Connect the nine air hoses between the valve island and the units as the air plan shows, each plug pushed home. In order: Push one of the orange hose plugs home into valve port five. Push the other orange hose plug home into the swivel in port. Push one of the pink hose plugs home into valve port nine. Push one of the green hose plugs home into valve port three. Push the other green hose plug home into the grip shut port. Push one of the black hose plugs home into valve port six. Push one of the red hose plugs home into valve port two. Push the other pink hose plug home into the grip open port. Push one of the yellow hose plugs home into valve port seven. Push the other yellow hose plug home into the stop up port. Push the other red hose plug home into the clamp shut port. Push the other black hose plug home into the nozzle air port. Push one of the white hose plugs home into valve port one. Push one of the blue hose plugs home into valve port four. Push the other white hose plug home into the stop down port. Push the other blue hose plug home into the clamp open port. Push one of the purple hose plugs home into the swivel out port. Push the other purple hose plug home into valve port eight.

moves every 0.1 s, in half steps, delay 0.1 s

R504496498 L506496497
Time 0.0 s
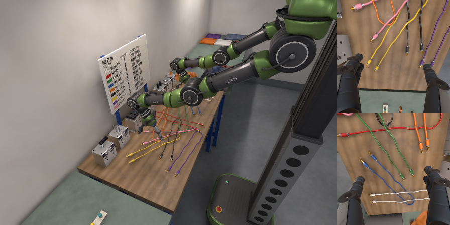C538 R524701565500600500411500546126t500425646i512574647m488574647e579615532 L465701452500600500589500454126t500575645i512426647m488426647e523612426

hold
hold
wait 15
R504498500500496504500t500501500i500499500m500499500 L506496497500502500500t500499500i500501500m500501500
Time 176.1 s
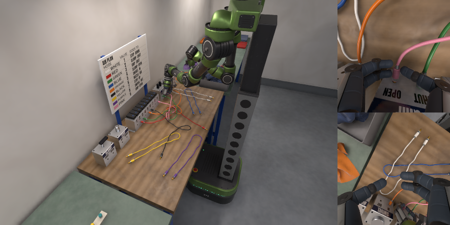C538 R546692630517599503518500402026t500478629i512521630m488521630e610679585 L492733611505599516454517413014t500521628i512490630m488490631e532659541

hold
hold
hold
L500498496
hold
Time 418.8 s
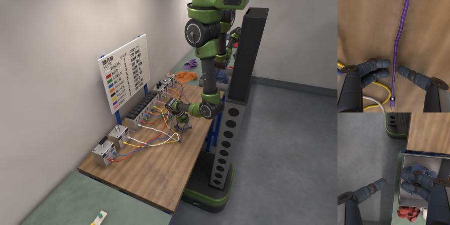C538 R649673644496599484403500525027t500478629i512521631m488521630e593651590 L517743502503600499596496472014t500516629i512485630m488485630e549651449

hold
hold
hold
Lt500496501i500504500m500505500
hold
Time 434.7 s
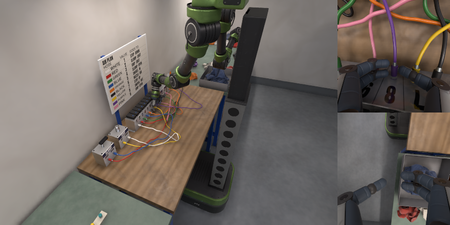C538 R649673644496599484403501525027t500478629i512521631m488521630e593651589 L469733570509599511455514412018t500518629i512483630m488483631e510642509

L500498496
L499490494
L501476492502500502500
L510450487502500504500
L524428481503500506500t500499500
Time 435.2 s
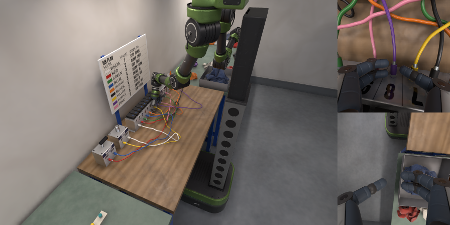C538 R649673644496599484403501525027t500478629i512521631m488521630e593651589 L469731569509599511455514412021t500520630i512482630m488482631e511643508

L551414472503502510500
L578410460505506511500
L601412449512510513500
L614414444516514512500
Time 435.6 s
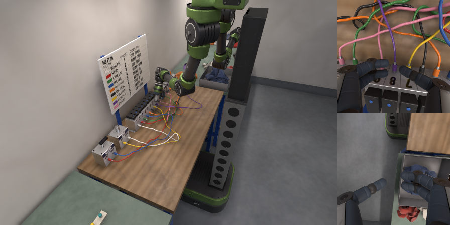C538 R649673644496599484403501525027t500478629i512521631m488521630e593651589 L477718565504599514453514413020t500519630i512482630m488482631e518649497

L614418446522518511500
L605428451522520511500
L576462458
L544496466504506503500
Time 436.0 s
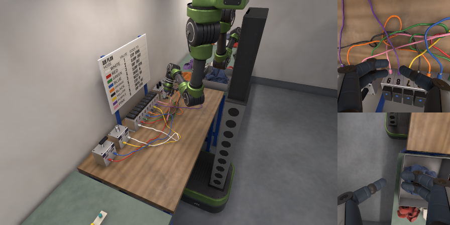C538 R649673644496599484403500525027t500478629i512521631m488521630e593651589 L494705557499597524444519419020t500519630i512482630m488482631e529654478

L520514479
L507512489496500500500
hold
hold
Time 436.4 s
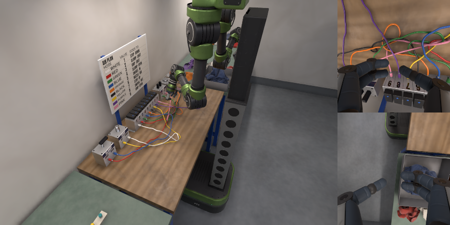C538 R649673644496599484403500525027t500478629i512521631m488521630e593651590 L498706554498597524443519420020t500519630i512482630m488482631e531654472

hold
hold
hold
hold
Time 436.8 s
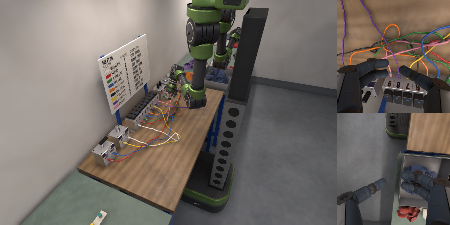C538 R649673644496599484403500525027t500478629i512521631m488521630e593651590 L498706554498597524443518420020t500519630i512482630m488482631e531654472

hold
hold
hold
hold
